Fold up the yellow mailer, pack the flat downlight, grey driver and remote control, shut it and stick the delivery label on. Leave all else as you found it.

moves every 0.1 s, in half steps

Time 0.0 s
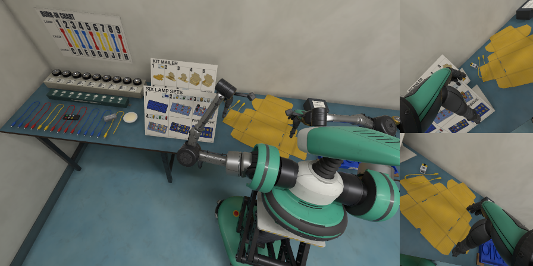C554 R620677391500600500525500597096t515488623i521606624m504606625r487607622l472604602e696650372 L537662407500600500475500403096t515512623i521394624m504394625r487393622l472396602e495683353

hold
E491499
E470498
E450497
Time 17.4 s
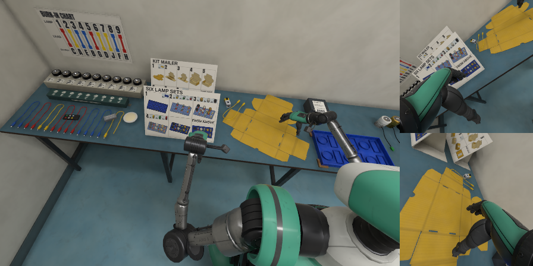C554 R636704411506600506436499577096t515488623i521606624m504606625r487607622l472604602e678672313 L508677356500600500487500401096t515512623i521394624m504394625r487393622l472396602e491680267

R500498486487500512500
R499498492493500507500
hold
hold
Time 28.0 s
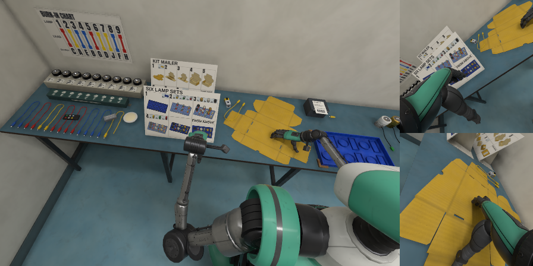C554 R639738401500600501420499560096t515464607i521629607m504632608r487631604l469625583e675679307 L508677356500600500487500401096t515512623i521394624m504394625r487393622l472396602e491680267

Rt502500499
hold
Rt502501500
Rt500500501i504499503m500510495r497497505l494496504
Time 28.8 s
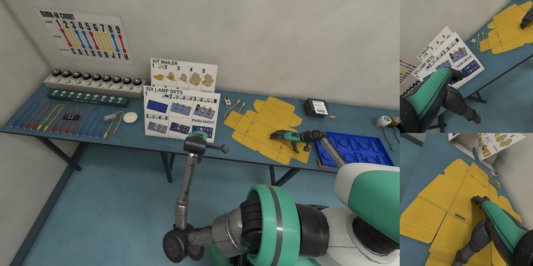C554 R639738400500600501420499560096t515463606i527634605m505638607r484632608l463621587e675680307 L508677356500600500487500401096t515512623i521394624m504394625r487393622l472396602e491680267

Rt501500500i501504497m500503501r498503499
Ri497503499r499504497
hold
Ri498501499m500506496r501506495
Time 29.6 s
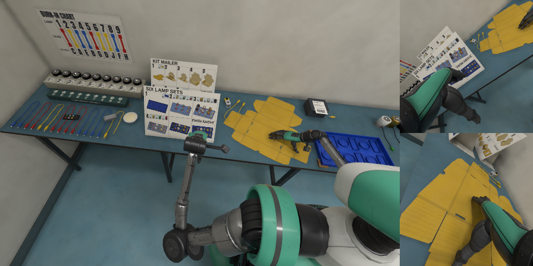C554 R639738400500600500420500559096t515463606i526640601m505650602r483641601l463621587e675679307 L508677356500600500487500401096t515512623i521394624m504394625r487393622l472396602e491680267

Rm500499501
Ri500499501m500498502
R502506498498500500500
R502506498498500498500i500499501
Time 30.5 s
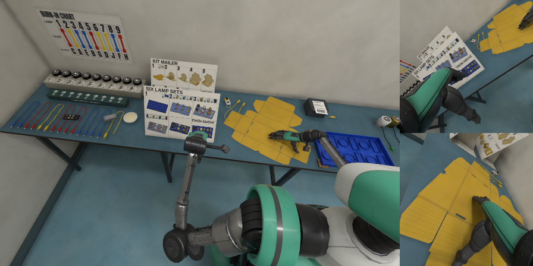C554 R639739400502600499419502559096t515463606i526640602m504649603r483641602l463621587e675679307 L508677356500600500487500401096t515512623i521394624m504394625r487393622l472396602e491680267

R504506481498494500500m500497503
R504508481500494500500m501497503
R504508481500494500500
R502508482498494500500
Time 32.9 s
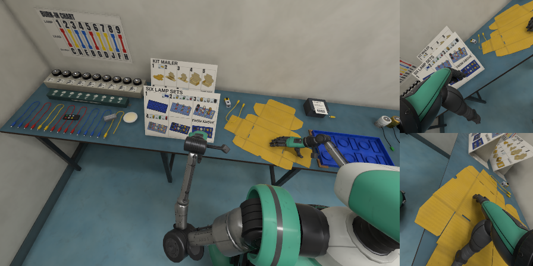C554 R639736389502600499410502544096t515463606i526641599m505647605r483641601l463621587e681682301 L508677356500600500487500401096t515512623i521394624m504394625r487393622l472396602e491680267

R500502498500500500500m499501501r500499501
Rm499500502
hold
hold
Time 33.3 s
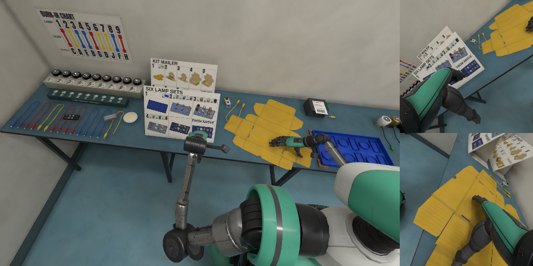C554 R639737389502600499410502544096t515463606i526639601m504648606r483640602l463621587e681682301 L508677356500600500487500401096t515512623i521394624m504394625r487393622l472396602e491680267

hold
hold
R500504500
R500510500
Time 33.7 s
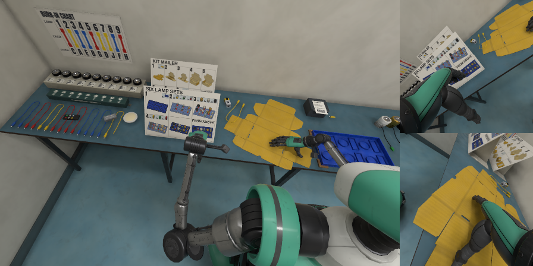C554 R639737389502600499410502544096t515463606i526639601m504648607r483640602l463621587e681682301 L508677356500600500487500401096t515512623i521394624m504394625r487393622l472396602e491680267

R500512498
R500514498m500500501
R502516500m500499503
R500514500m501496505
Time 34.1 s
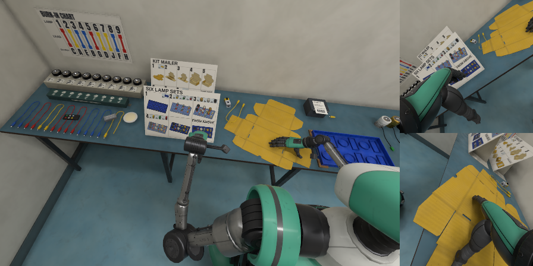C554 R639738389501600500410501544096t516463606i526639601m504650605r483640602l463621587e681682301 L508677356500600500487500401096t515512623i521394624m504394625r487393622l472396602e491680267

R500514498m500493507
R500516498m500492507
Rm500493505
Rm499494505
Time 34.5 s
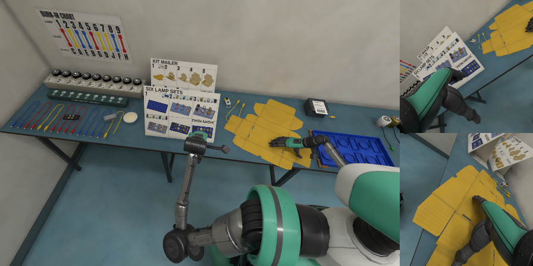C554 R639739389501600501410501544096t516463605i526639601m505650605r483640602l463621587e680682301 L508677355500600500487500401096t515512623i521394624m504394625r487393622l472396602e491680267

R501516492496498497500m499492506
R500516486498494496500
R498516480498492498500
R499516478496492499500
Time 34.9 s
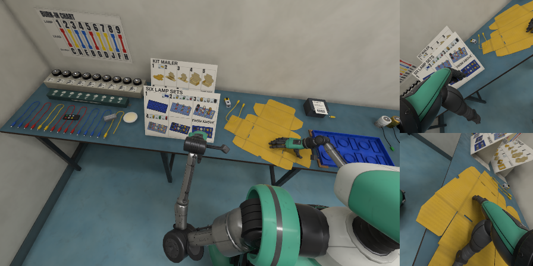C554 R638739388501600501409501541096t514463605i526639601m499649605r483640602l463621587e681683300 L508677356500600500487500401096t515512623i521394624m504394625r487393622l472396602e491680267

R499516476496492499500
R499518476496492499500
R499518476496492499500
R499518476496492499500
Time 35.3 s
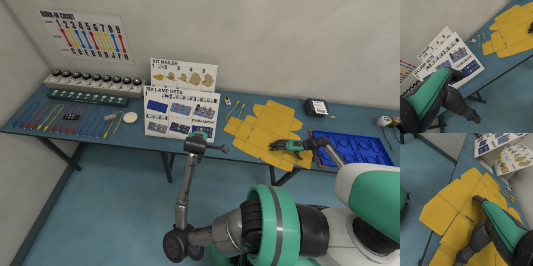C554 R638739384501600501407501537096t513463605i526639601m499649605r483640602l463621587e682683298 L508677356500600500487500401096t515512623i521394624m504394625r487393622l472396602e491680267

R499518476496490499500
R499518474498490498500m506499503
R499518474498492498500m511496506
R499518476496492499500m515494507
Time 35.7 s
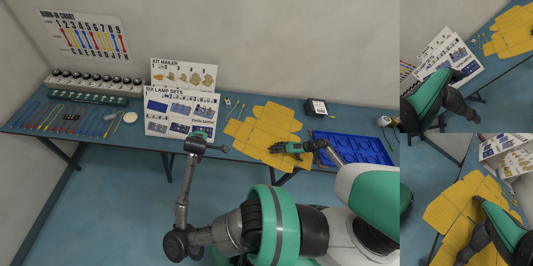C554 R637739380502600501405501532096t513463605i526639601m503652604r483640602l463621587e683684296 L508677356500600500487500401096t515512623i521394624m504394625r487393622l472396602e491680267

R499516476496492499500m515489510
R499518476496492499500m513484513
R499518476498490498500m507486512
R499518476498490498500
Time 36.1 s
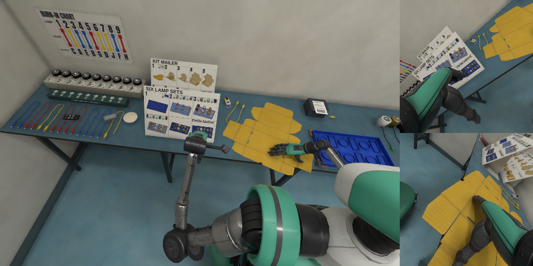C554 R637739378501600501404501528096t514463605i526639601m511651605r483640602l463621587e685684294 L508677356500600500487500401096t515512623i521394624m504394625r487393622l472396602e491680267

R500518480
R500518486496496497500
hold
hold
R500492496
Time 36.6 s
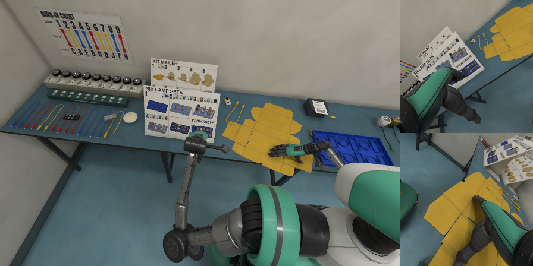C554 R636739376501600501403500526096t513463605i526639601m511650606r483640602l463621587e685685294 L508677356500600500487500401096t515512623i521394624m504394625r487393622l472396602e491680267

R501484492
R501474494m487500499
R501470496m485506493
R500500500500500500500m485507491
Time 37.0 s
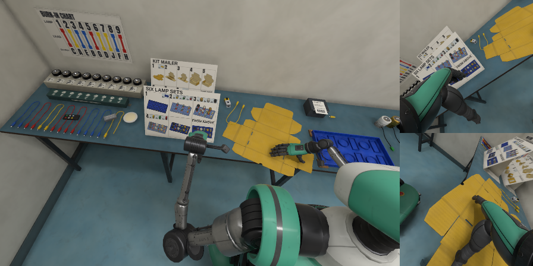C554 R636734375502600500403502525096t515463606i526639601m506644611r483640602l463621587e687684294 L508677356500600500487500401096t515512623i521394624m504394625r487393622l472396602e491680267

Rm499503497
R500512498m505500501
hold
Rm503499502
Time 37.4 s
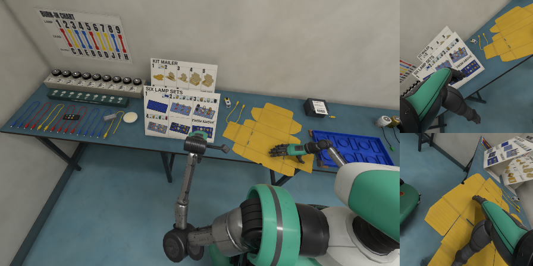C554 R636736375502600500403502525096t515463606i526639601m503649606r483640602l463621587e686684293 L508677356500600500487500401096t515512623i521394624m504394625r487393622l472396602e491680267

hold
R501494490500508500500 L523508505500506500500
R503488477500518500500 L552516512500514500500
R506482471500524502500 L570520513500518500500
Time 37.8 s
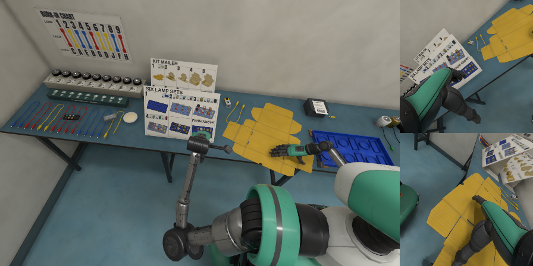C554 R636734373502600500405502531096t515463606i526639601m504648607r483640602l463621587e688685290 L513679357500600500483500402096t515512623i521394624m504394625r487393622l472396602e491680268

R508482469500526502500 L574520513500518500500
R506484469500526500500 L574520515500518500500
R504486471500524500500 L572522515502518500500
R505484473500524500500 L573524517502520498500
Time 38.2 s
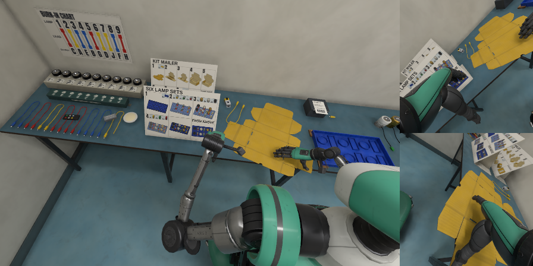C554 R638731366501600500413501548096t515463606i526639601m504648607r483640602l463621587e693686281 L528684360499600500470500405096t515512623i521394624m504394625r487393622l472396602e490679272

R504484471500526500500 L575522517500520498500
R506482471500526502500 L573522517500520498500
R506484471500524502500 L571524519502520498500
R504486469500524500500 L570526526502524498500
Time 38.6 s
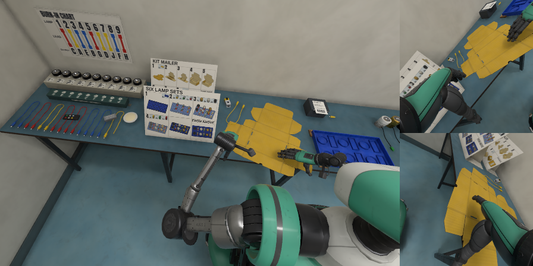C554 R639727360500600500423500564096t515463606i526639601m504648607r483640602l463621587e696686272 L544689364500600500456500410096t515512623i521394624m504394625r487393622l472396602e489678281

R500490468500526500500 L568530530502528500500
R492496467500526500500 L564532532502530500500
R480504466498524500500 L563534535500530498500
R473508465498524500500 L563534535500530498500
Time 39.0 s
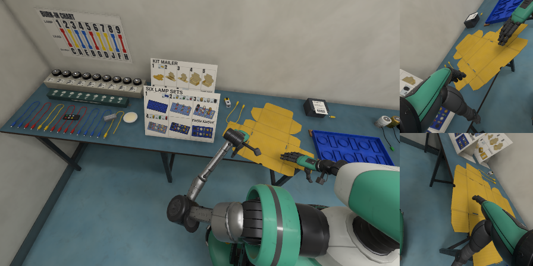C554 R637726353500600500437500577096t515463606i526639601m504648607r483640602l463621587e696687264 L558696370499600500438499422096t515512623i521394624m504394625r487393622l472396602e493679292

R471508465500526500500 L561536535502530498500
R471508465500526500500 L561536535502530498500
R473508465500524498500 L561536533502530498500
R473508465500524498500 L559532537502528498500
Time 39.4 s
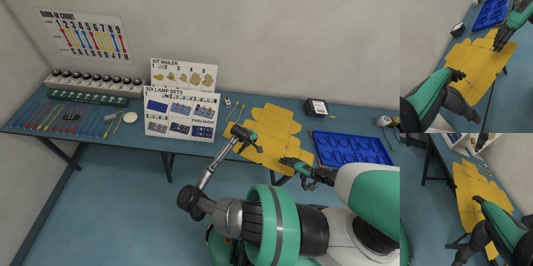C554 R632728347500600500450500587096t515463606i526639601m504648607r483640602l463621587e691691256 L569702376500600500424499435096t515512623i521394624m504394625r487393622l472396602e501682302

R474508467500526500500 L554532544502528498500
R472508467500526500500 L549530552502526498500
R471508465500524500500 L543530557502524498500
R471508465500524500500 L540530562502524500500
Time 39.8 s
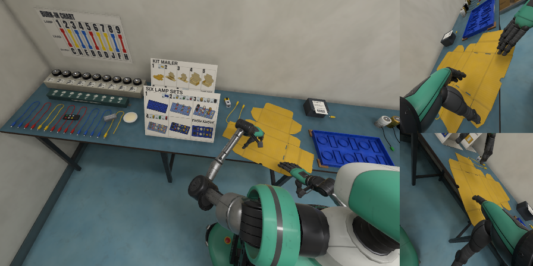C554 R626730339500600500470500595096t515463606i526639601m504648607r483640602l463621587e683694248 L581710387500600500412500453096t515512623i521394624m504394625r487393622l472396602e512682312

R473510465500524498500 L540530564502524500500
R474510467500526498500 L542528565502524498500
R474510467500526500500 L540528566502524498500
R473510465500524500500 L538528566502524498500
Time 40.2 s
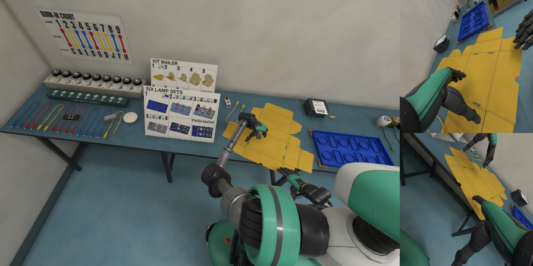C554 R621731332500600500486500599096t515463606i526639601m504648607r483640602l463621587e674696240 L589716399500600500405500467096t515512623i521394624m504394625r487393622l472396602e525678324

R473510463500524500500 L536528564502524498500
R473510463500526500500 L530538549502520500500
R475510463500526498500 L522552530502512500500
R481506474500518498500 L512546513
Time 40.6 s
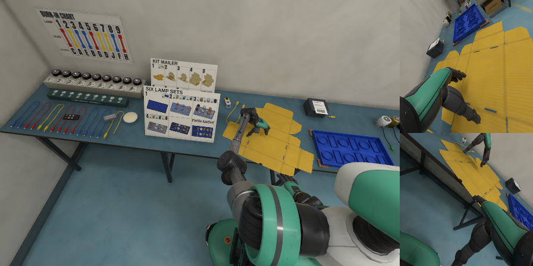C554 R615734324500600500507500600096t515463606i526639601m504648607r483640602l463621587e664695231 L596725411501600500401501483096t515512623i521394624m504394625r487393622l472396602e540670334

hold
R498500498
L500500500500500500500
hold
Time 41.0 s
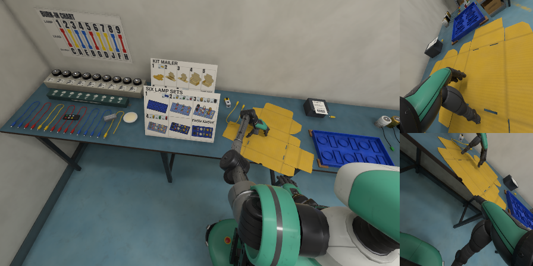C554 R613734322500600500510500599096t515463606i526639601m504648607r483640602l463621587e663695230 L596728412501600500401501483096t515512623i521394624m504394625r487393622l472396602e542670334

hold
hold
L500502500
L500506500
L500508500
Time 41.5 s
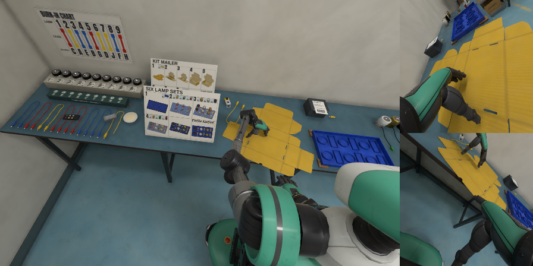C554 R613734322500600500510500599096t515463606i526639601m504648607r483640602l463621587e663695230 L596728412501600500401501483096t515512623i521394624m504394625r487393622l472396602e542669334

L500510500
L500510500
L500508500
L500508500
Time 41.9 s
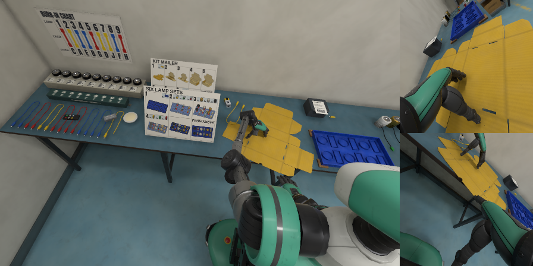C554 R613734322500600500510500599096t515463606i526639601m504648607r483640602l463621587e663695230 L596731412501600500401501483096t515512623i521394624m504394625r487393622l472396602e543669334

L500508500
L498508500500502500500
L498508500
L500510500
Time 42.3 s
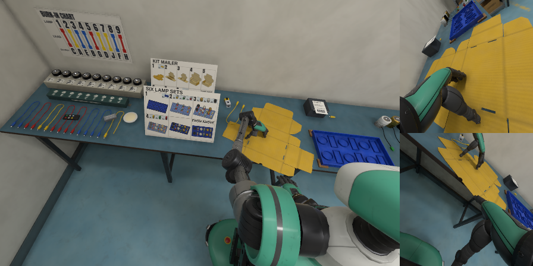C554 R613734322500600500510500599096t515463606i526639601m504648607r483640602l463621587e663695230 L596732412501600500401501484096t515512623i521394624m504394625r487393622l472396602e544669335

L500510500
L500510500
L500514500
L500500500
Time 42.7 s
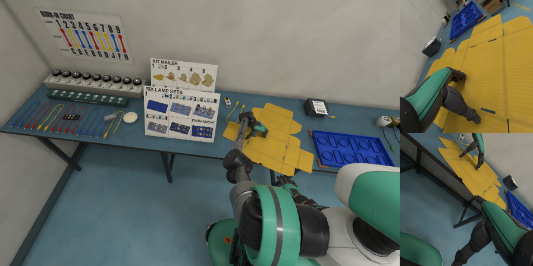C554 R613734322500600500510500599096t515463606i526639601m504648607r483640602l463621587e663695230 L596733412502600501401502484096t515512623i521394624m504394625r487393622l472396602e545669335

hold
hold
L500500500500500500500
hold
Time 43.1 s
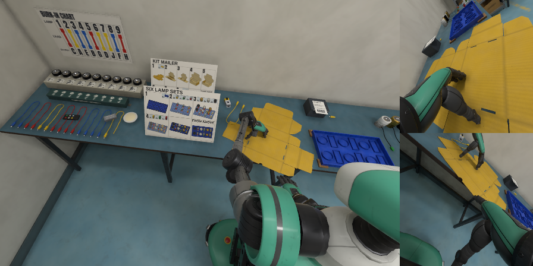C554 R613734323500600500510500599096t515463606i526639601m504648607r483640602l463621587e663695230 L596733412502600500401502484096t515512623i521394624m504394625r487393622l472396602e544669335

hold
L500502500
L500504500
L500506498
L500508498500500502500
hold
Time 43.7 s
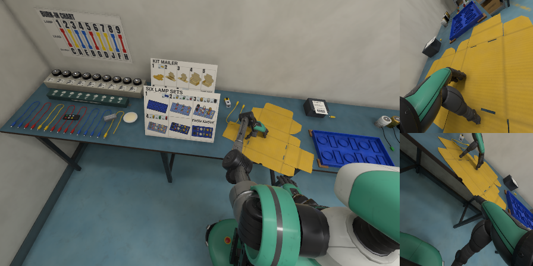C554 R613734322500600500510500599096t515463606i526639601m504648607r483640602l463621587e663695230 L596733412502600501401502484096t515513623i521394624m504394625r487393622l472396602e544669334

Lm499499501
L500510500
hold
hold
hold
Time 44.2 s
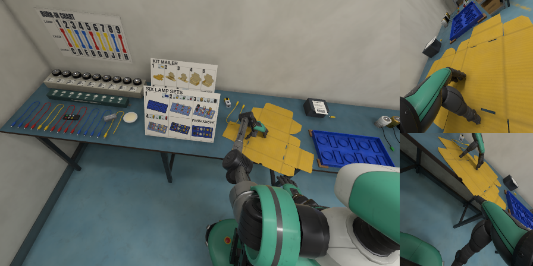C554 R613734322500600500510500599096t515463606i526639601m504648607r483640602l463621587e663695230 L596733412503600501401503485096t515513623i521394624m504394625r487393622l472396602e544669334

R499518506 L500498498
R498534512 L501486496
R500540516 L511486489498506502500m500499500
R500536518 L518492480498512502500m501500499
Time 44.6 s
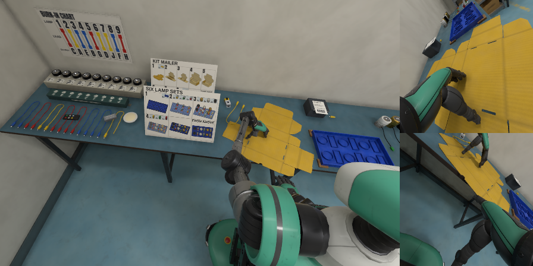C554 R613740324501600500510500599096t515463606i526639601m504648607r483640602l463621587e662695232 L597731411502600500401502486096t515513623i521394624m503393626r487393622l472396602e543670334

R503536522 L523498475500514502500m501501499
R503534528 L521498475500514500500
R504526532 L519502477498514500500
R505518538 L519504477498514500500
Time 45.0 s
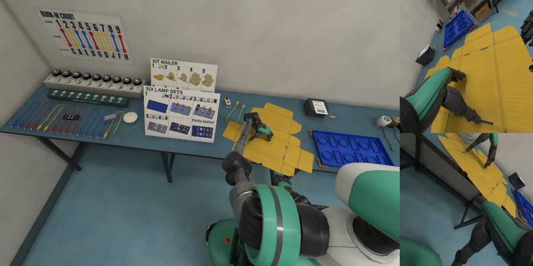C554 R613746329501600500510500599096t515463606i526639601m504648607r483640602l463621587e661697236 L601731406501600500400501495096t515512623i521394624m504394625r487393622l472396602e544671333

R505510542 L516508480498512500500
R505504542e509510543 L512512484500508500500
R503500526 L507510493
hold
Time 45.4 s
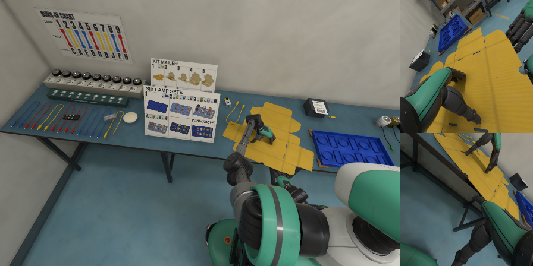C554 R615749338501600500510500599096t515463606i526639601m504648607r483640603l463621587e662699244 L604733403501600500400501502096t515512623i521394624m504394625r487393622l472396602e546672333

Rr501502499 Lm500500501
Rr501502498
L500504498m500499501
Rr500499500 L500506498
Rr499500500 L500510498
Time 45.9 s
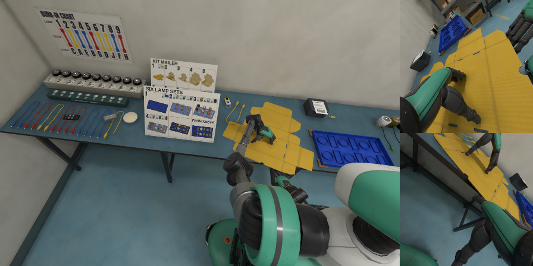C554 R614748338500600500510500599096t515463606i526639601m504648607r484640602l463621587e662699243 L604733403502600500400502502096t515512623i521394624m504394625r487393622l472396602e546672332

hold
Rr499501499 L498512500
R502500502498500500500 Lm501498500
L500512498
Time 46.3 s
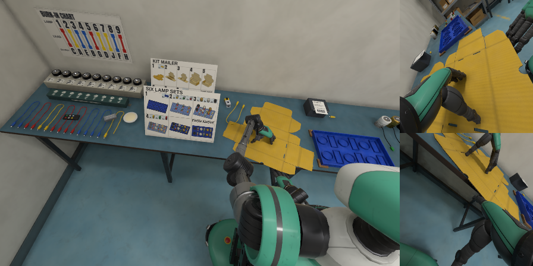C554 R614748337500600500510500599096t515463606i526639601m504648607r483641602l463621587e662699244 L604733403503600500400502502096t515512623i521394624m504394625r487393622l472396602e546672332

R500500502
Rr500501499 L500512498
Rr501501499
hold
Rr502501499
Lm500498501
Rr501500500
Lm500497501
Rr499500500
Rr498500500 L500514498
Rr498500500 Lt499499500
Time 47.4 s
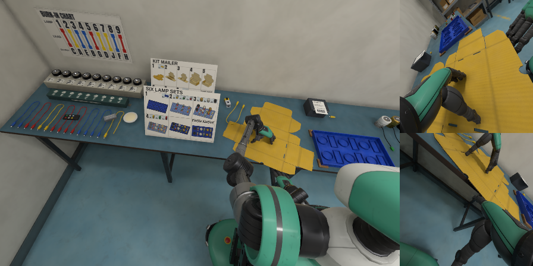C554 R614748337500600500510500599096t515463606i526639601m504648607r483641602l463621587e662699244 L604733403503600501400503502096t515513623i521394624m504394626r487393622l472396602e546672332

hold
R500494502
R500486500r501500500 Lm500496500
R498480500 L500512498
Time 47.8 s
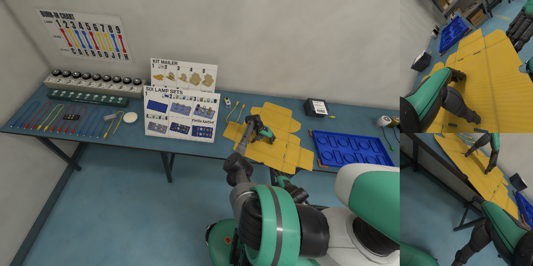C554 R614746337500600499511501599096t515463606i526639601m504648607r482640603l463621587e662699244 L604733403503600501400503502096t515513623i521394624m504394625r487393622l472396602e546672332

R498480500r503501498 Lm499496500
R498482502r503503497
R498482502502498500500r504505495 Lt500499500
R498480502r503507493
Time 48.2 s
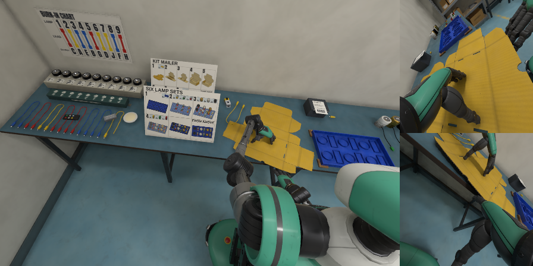C554 R614743337500600499511501599096t515463606i526639601m504648607r484640603l463621587e661699243 L604733403503600500400503502096t514512623i521394624m504392625r487393622l472396602e546672332

R498480502r502507493
R499480504r500506493 Lt501498500m501500500
R499480504r497504495
R499480504r495505493 Lt500498501m502502501
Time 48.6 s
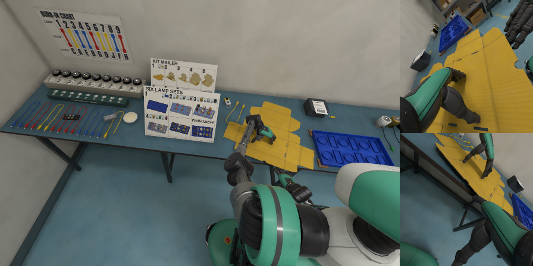C554 R613740337500600499510501599096t515463606i526639601m504647608r485642601l463621587e661699244 L604733403502600500400502502096t515511622i521394624m502389624r487393622l472396602e546672332

R499480504m501501498r493505493 L498512496t500497501m502504501
R500480504m501502497r494505493 Lt500496501m503505501
R500480504502500500500m500501498 L496514497
R502480504m500501500r499506493e509502511 L496514497498502502500t500497500m503506502
